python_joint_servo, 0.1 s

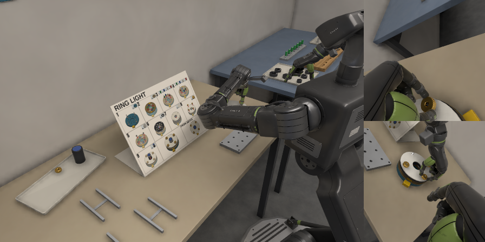R joints 89 85 -66 137 102 -68 10, 328 -231 1040, 0 2 -100, 71 71 1, 72, tips 15 -12 123, 15 105 124, 7 44 75, -10 40 67, -21 39 59. L joints 69 16 -70 92 55 -70 25, 511 -63 907, 0 0 -100, -69 72 0, 10, tips 15 -30 124, 15 -64 125, 7 -45 72, -10 -41 65, -22 -40 58. Torso joints 385. Base. Camera -370 865 1614, 70 -45 -55, -55 -84 -2
right.servo_j([1.554, 1.486, -1.149, 2.395, 1.776, -1.194, 0.175])
right.gripper.move(0.072)
right.move_thumb(0.015, -0.012, 0.123)
right.move_index(0.015, 0.105, 0.124)
right.move_middle(0.007, 0.044, 0.075)
right.move_ring(-0.010, 0.040, 0.067)
right.move_little(-0.021, 0.039, 0.059)
left.servo_j([1.205, 0.273, -1.217, 1.604, 0.952, -1.225, 0.431])
left.gripper.move(0.010)
left.move_thumb(0.015, -0.030, 0.124)
left.move_index(0.015, -0.064, 0.125)
left.move_middle(0.007, -0.045, 0.072)
left.move_ring(-0.010, -0.041, 0.065)
left.move_little(-0.022, -0.040, 0.058)
torso.move(0.385)
base.move(0.000, 0.000, 0.000)

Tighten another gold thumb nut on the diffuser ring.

right.move_thumb(0.016, -0.012, 0.123)
right.move_index(0.015, 0.106, 0.124)
left.servo_j([1.205, 0.273, -1.217, 1.603, 0.952, -1.225, 0.430])
left.gripper.move(0.000)
left.move_thumb(0.011, -0.039, 0.122)
left.move_index(0.019, -0.055, 0.123)
left.move_little(-0.021, -0.040, 0.058)
